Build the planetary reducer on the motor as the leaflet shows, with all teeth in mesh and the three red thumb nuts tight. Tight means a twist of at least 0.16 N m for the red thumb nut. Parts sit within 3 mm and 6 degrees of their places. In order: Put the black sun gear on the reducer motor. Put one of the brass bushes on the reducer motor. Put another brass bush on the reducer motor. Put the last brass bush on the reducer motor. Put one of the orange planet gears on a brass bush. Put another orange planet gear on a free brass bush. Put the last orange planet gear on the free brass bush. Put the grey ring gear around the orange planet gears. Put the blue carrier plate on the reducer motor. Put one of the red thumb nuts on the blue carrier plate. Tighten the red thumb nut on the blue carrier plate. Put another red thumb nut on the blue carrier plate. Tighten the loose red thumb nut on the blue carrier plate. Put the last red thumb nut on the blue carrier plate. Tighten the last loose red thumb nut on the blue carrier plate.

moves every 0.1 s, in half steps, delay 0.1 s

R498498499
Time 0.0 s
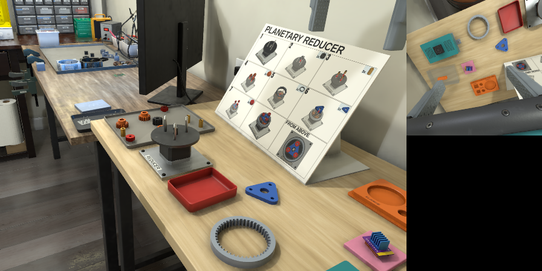C525 R545518356500600500458500591110

E490507
E465523
E434543
E411558
E409559
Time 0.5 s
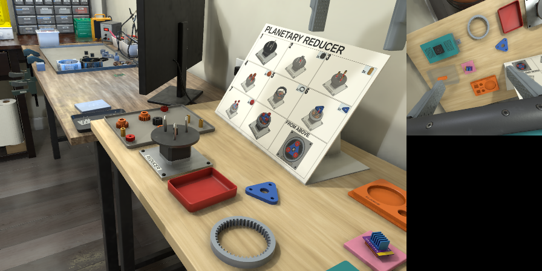C525 R545518356500600500458500591110

E431545
hold
hold
hold
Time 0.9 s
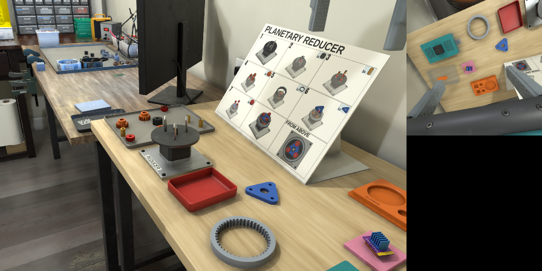C525 R545518356500600500458500591110

hold
hold
hold
R481510522500508500460
R465522548500516500460
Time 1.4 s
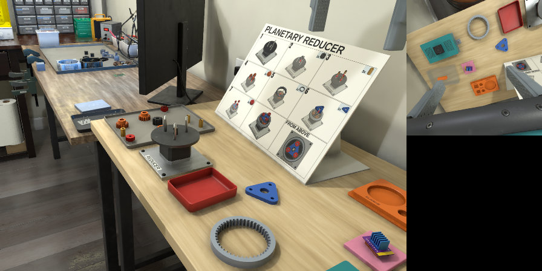C525 R545518356500600500458500591108

R445536576500526500460
R436544594500530500466
R430550604501532498500
R425552610500534500500
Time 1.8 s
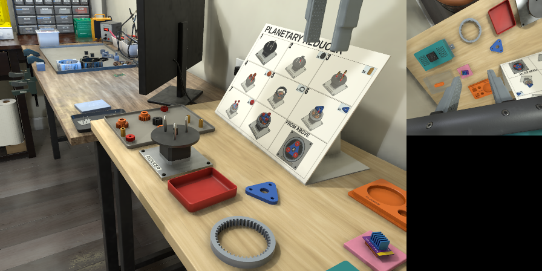C525 R538523368500600500470500595042

R423554615500534500500
R420554618502534500500
R418556619502534500500
R416556617502534500500
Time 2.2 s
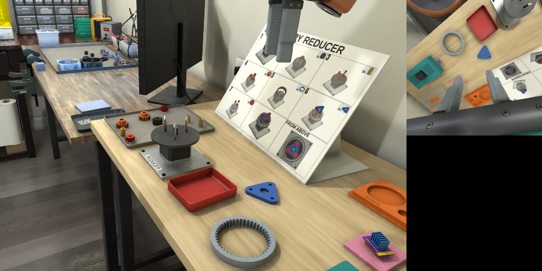C525 R526532385500600499488501599042

R418556616502534500500
R419556618502534500500
R421556617502534500500
R420556619502532500500
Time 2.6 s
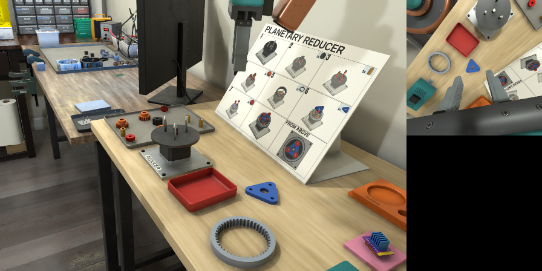C525 R514541403500600499506501600042

R419556619502532500500
R418558617502532500500
R420558617502534502500
R422556615502534502500
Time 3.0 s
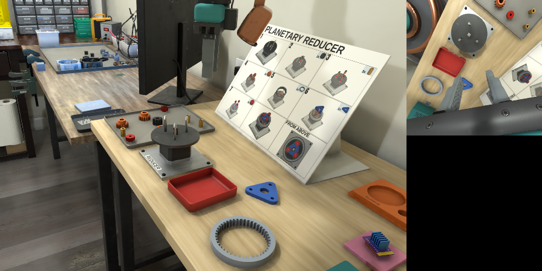C525 R502550422501600499523500597042

R422556613502534501500
R422556614501534502500
R424556614500534500500
R425556613500534500500
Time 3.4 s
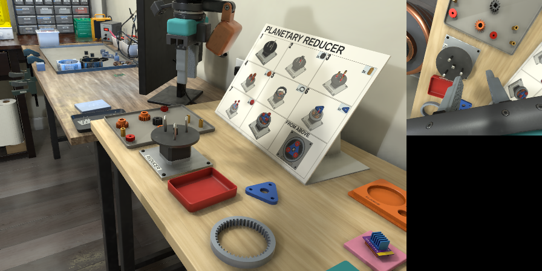C525 R490559440500600499540500592042

R426562612503534501500
R428570608503534501500
R433580599503534501500
R441588586501532502500
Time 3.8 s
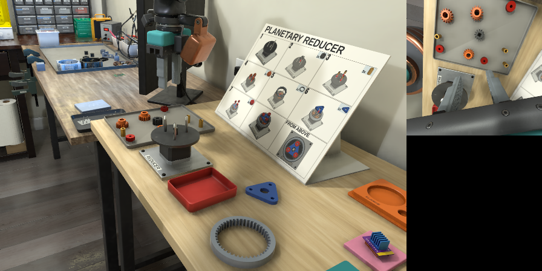C525 R479569457501600499556500583042

R456588563501530502500
R472584539501526502500
R486570517
R493556504
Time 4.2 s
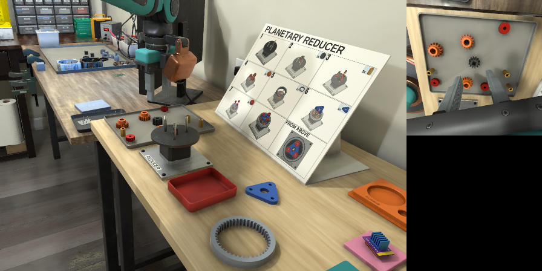C525 R472583467500600499568501573042

R497532500
hold
R500504497
hold
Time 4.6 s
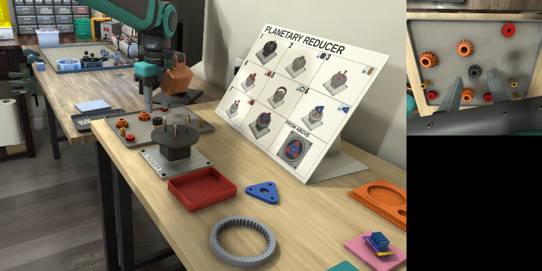C525 R471589467500600500570500571042

R500498497
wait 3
R499496496
R499494496
hold
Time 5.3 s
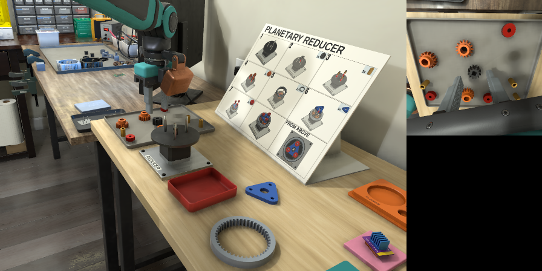C525 R472589467500600500570500571042

hold
hold
hold
R497510500
R497522500
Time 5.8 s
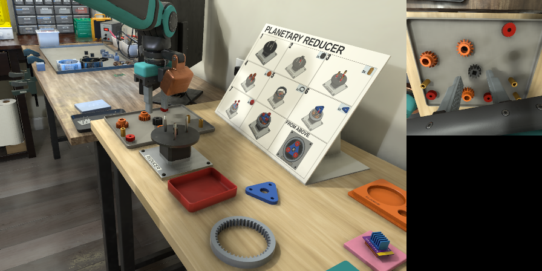C525 R471589467500600500570500571042

R497532500
R497534500
R499530499
R499524499
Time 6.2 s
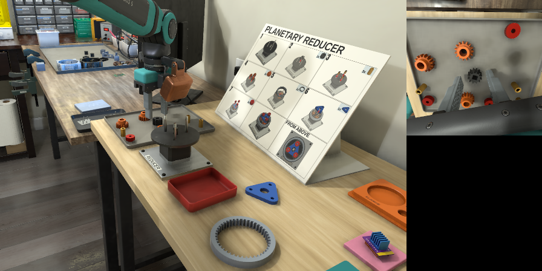C525 R471594468500600500570500571042

R500514497
hold
hold
hold
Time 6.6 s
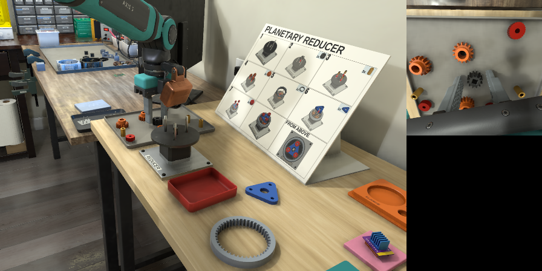C525 R471596467500600500570500571042

R499498499501500499460
R499498499501500499460
R499496499500500500460
R499496499500500500500
R499494499
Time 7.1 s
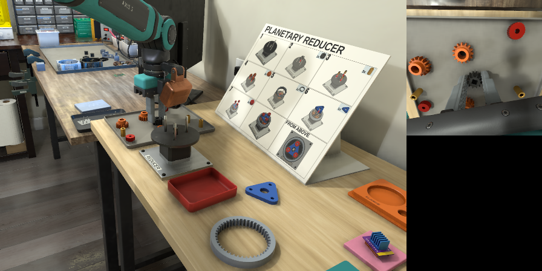C525 R471596468500600500570500571026

R499476499
R499456499
R499436496
R499430496
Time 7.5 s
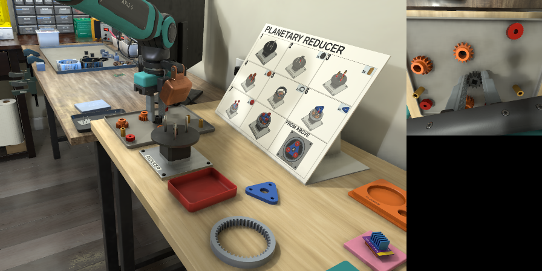C525 R471593468500600500570500571026

R499446496
R500466497
hold
hold
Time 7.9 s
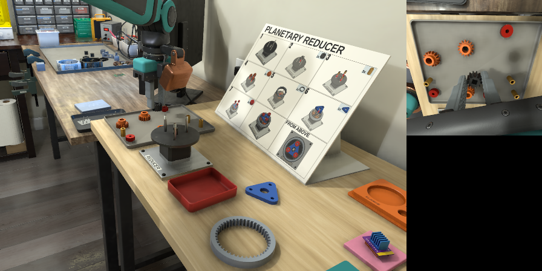C525 R471585467500600500570500571026

hold
R502468490500496500500
R507440479500490500500
R516418451500486500500
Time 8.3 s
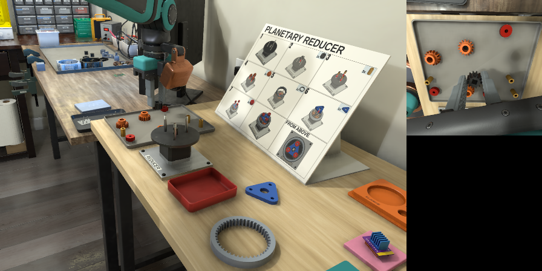C525 R471582467500600500569500572026

R526414423500484500500
R536426394500482500500
R544438377500482500500
R548448367500482500500
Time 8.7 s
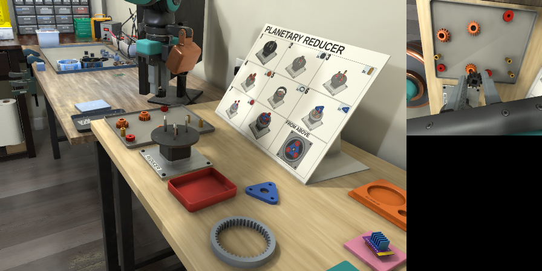C525 R476570453500600500562500579026

R548456360499482498500
R545460361499482498500
R544468365499482498500
R536488386499484498500
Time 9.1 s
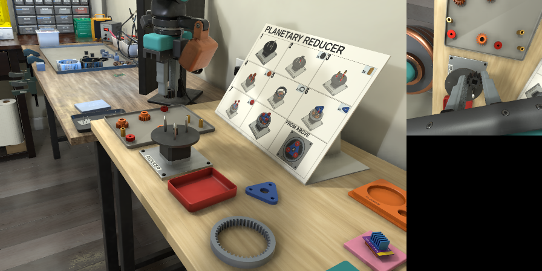C525 R484564433500600501554500584026

R527512409499484498500
R515532444
R508540470
R500530488
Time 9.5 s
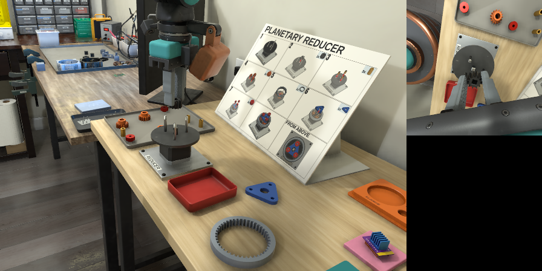C525 R487567421500600500548500588026

R500518496
R499504498500500500500
hold
R499498498
hold
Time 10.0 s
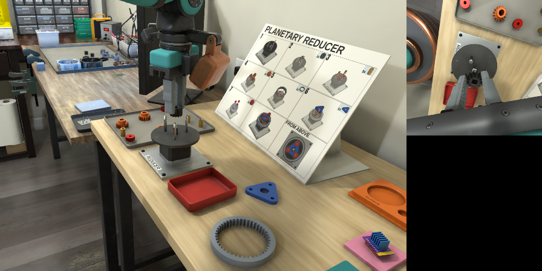C525 R487570421500600500548500588026

hold
R497506499
R497516499
R497524499
R498528496
R499524498
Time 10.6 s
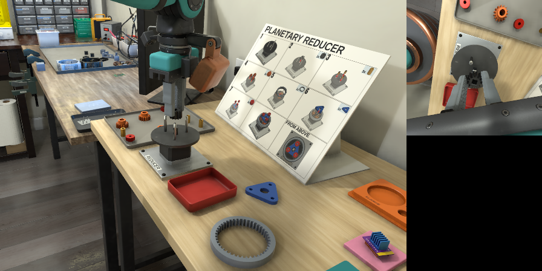C525 R487572421500600500548500588026

R499520498
hold
hold
hold
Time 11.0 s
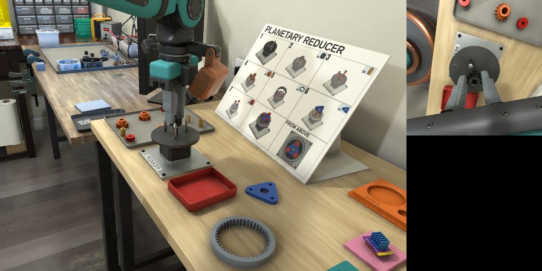C525 R487575421500600500548500588026

hold
R499504498
R501512497
R500518496
R500522496
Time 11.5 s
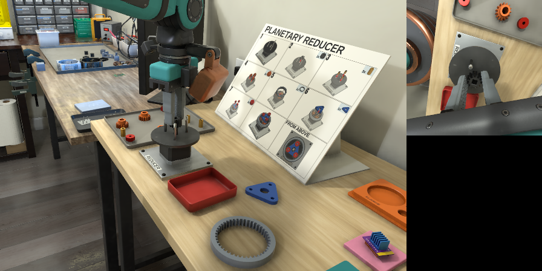C525 R487577421500600500548500588026

R498520496
R498518496
R499514498
R499510498
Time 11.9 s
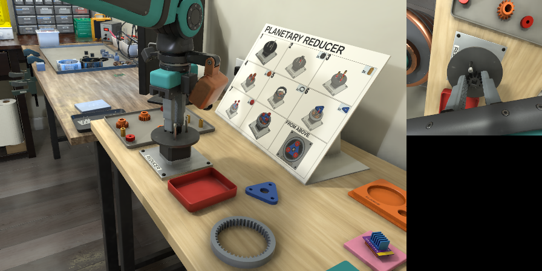C525 R487580421500600500548500588026

hold
hold
R499502498500498500514
R499502498500498500508
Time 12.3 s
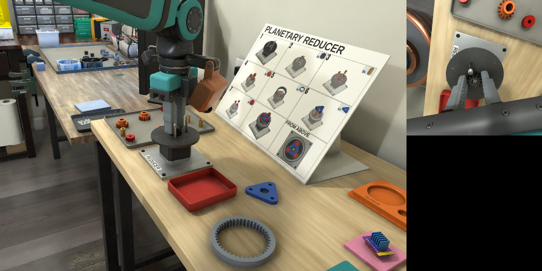C525 R487581421500600500548500588028

hold
R496496497500500500500
R498492496
R498468496
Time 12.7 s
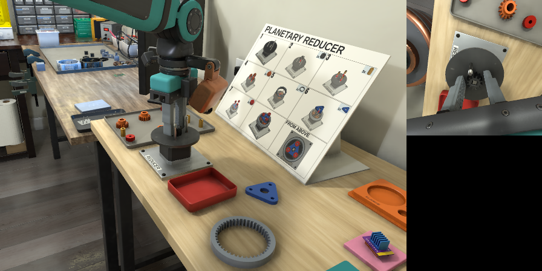C525 R487581421500600500548500588034

R498440496
R493408504
R483396514
R453418535
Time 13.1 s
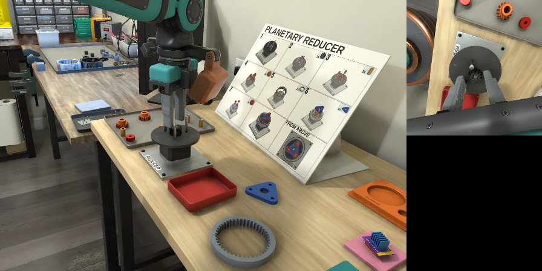C525 R487573421500600500548500588034

R420452555
R395490571500498500500
R383516577
R382536580
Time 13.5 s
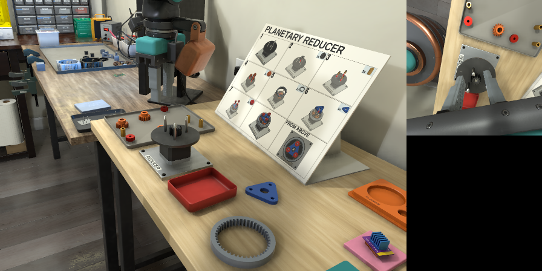C525 R476565429501600500547500588034

R386550579501498502500
R400566571
R418576559
R444582541501498502500
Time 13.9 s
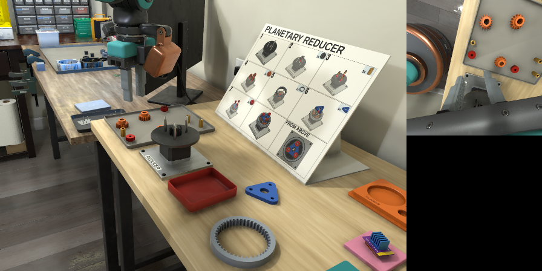C525 R459573441501600499547500589034

R465580523
R482568509
R492554502
R497534499
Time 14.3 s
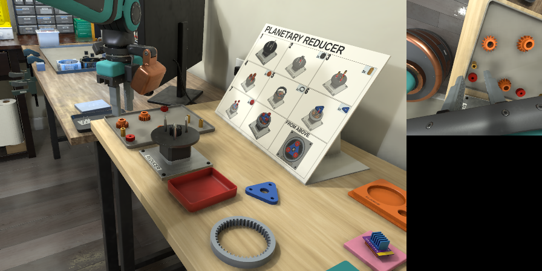C525 R453585446500600499546500589034

hold
hold
hold
hold
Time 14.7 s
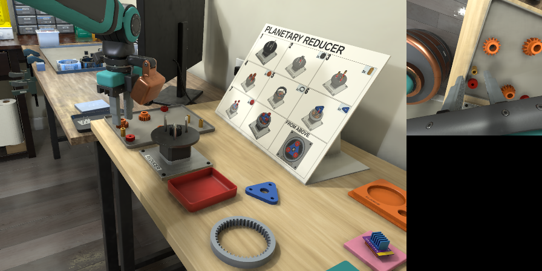C525 R453589446500600500546500589034

R497508499
R497520499
R496530500
R498534501
R497530499
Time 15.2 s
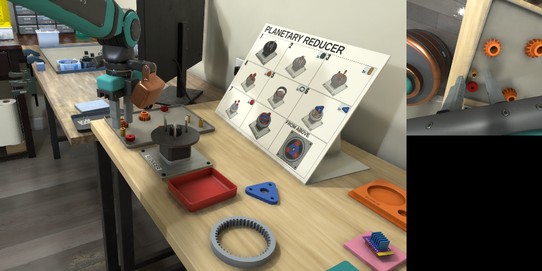C525 R453593446500600500546500589034

R499524498
hold
hold
hold
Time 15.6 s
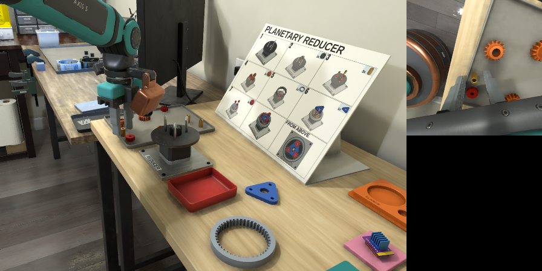C525 R453596446500600500546500589034

hold
R499498498500500500466
hold
hold
hold
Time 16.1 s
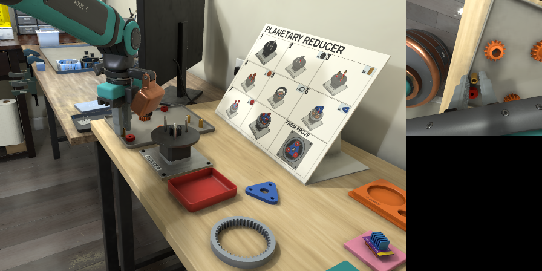C525 R453596446500600500546500589011

R499494498
R499478498
R500458500
R500438500
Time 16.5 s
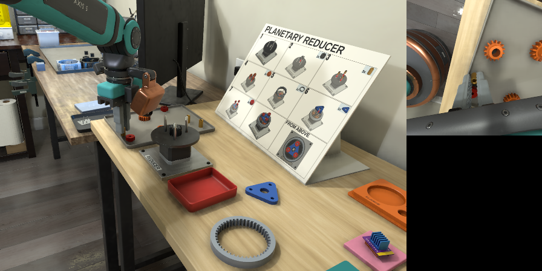C525 R453594446500600500546500589011

R500432500
R499446498
hold
hold
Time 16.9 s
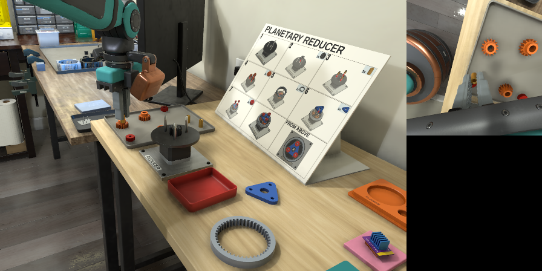C525 R453585446500600500546500589011

R499494498
hold
hold
R504468495
R513438486
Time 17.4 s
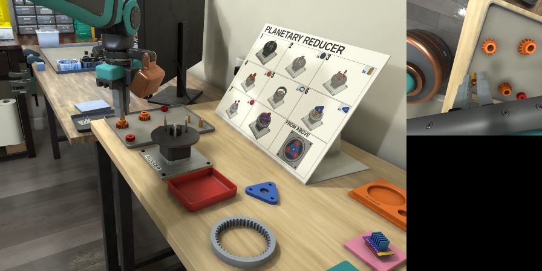C525 R453585446500600499546501589011

R535414468502502499500
R558408447
R584418432
R599428421500502500500
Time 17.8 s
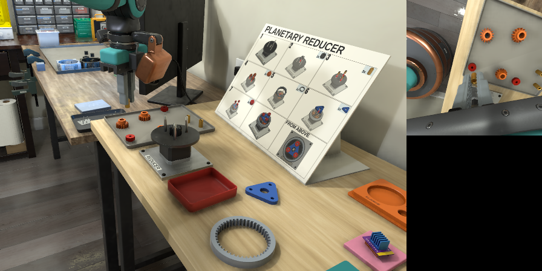C525 R460572441500600501547500589011

R607444416
R606458415
R592484426499502498500
R571510442
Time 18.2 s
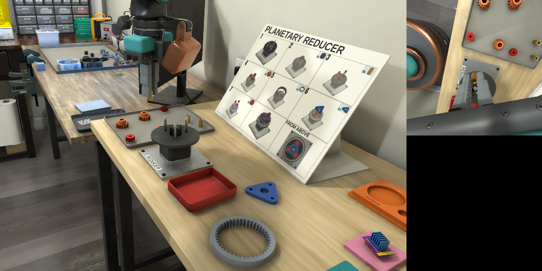C525 R476565428499600501547500588011

R544530463
R521536480
R506528490
hold
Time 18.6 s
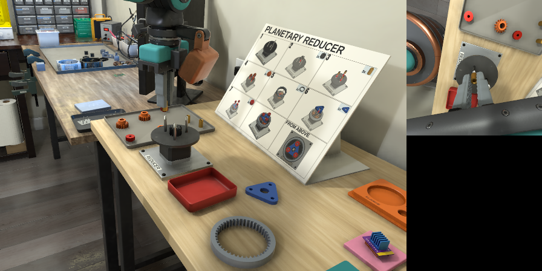C525 R482569424500600500548500588011

hold
R499500498
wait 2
R501504497
R501508497
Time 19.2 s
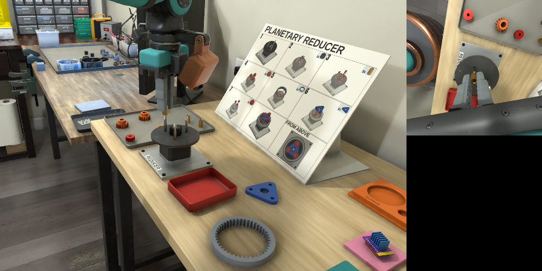C525 R482570424500600500548500588011

R501512497
R501510497
hold
hold
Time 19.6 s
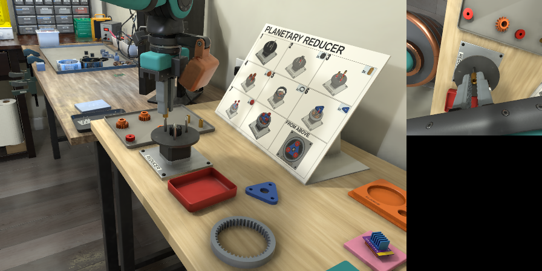C525 R482572424500600500548500588011

hold
hold
R499508498
R499520498
R499530498
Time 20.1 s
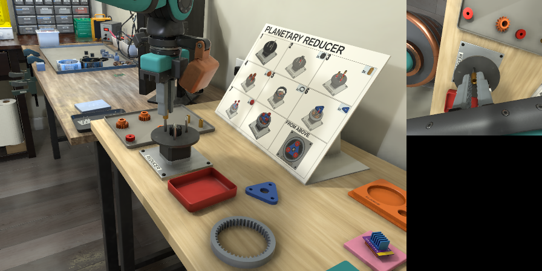C525 R482573424500600500548500588011

R499534498
R499532498
R497528499
R497520499
